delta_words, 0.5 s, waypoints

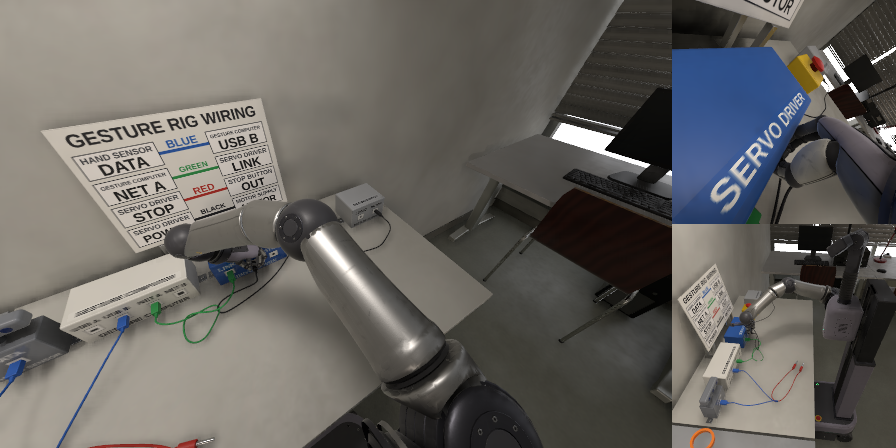R -231 511 372, -1 100 2, 83 0 55, 8, tips 11 31 103, 19 52 105, 6 52 105, -8 36 47. Base. Camera 558, 0 69 73, 100 0 0

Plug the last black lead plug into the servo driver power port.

R right 1 down 1 near 2 tipaway 0 close 8t505523489i499488495m498488494r500500500 B500500500
